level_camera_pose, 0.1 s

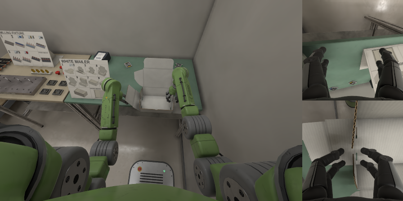R 167 691 473, 0 100 0, -100 0 7, 40, tips 18 -28 146, 18 28 147, -18 28 147, -18 -28 147. L -244 662 453, -17 93 32, -98 -21 8, 126, tips 19 74 147, 18 -74 146, -18 -74 147, -18 74 146. Base. Head 4 56. Camera 1603, 0 83 56, 100 0 0
R542673368500600500400500507040t500500500i500500500m500500500r500500500 L439666363483593532402479508126t500500500i500500500m500500500r500500500 B500500500 E500500

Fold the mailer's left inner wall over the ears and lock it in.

Rr500501500 Lt500500499
